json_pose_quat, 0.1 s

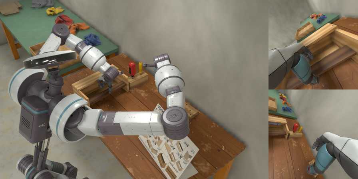R 707 -239 403, 5 1 -100, 86 50 5, 74, tips 21 10 153, 30 105 155, 6 105 154. L 614 187 133, 0 1 -100, -15 -99 -1, 72, tips 22 -12 153, 30 -104 154, 6 -104 154. Base. Camera -428 -1016 1500, 57 50 -66, 65 -76 -1
{"right": {"position": [0.707, -0.239, 0.403], "rotation": [0.018, 0.498, 0.867, 0.017], "gripper": 0.074, "thumb": [0.021, 0.010, 0.153], "index": [0.030, 0.105, 0.155], "middle": [0.006, 0.105, 0.154]}, "left": {"position": [0.614, 0.187, 0.133], "rotation": [0.004, -0.997, 0.074, -0.001], "gripper": 0.072, "thumb": [0.022, -0.012, 0.153], "index": [0.030, -0.104, 0.154], "middle": [0.006, -0.104, 0.154]}, "base": [0.000, 0.000, 0.000]}

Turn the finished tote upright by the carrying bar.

{"left": {"position": [0.614, 0.187, 0.107], "rotation": [0.002, -0.997, 0.074, -0.004]}}
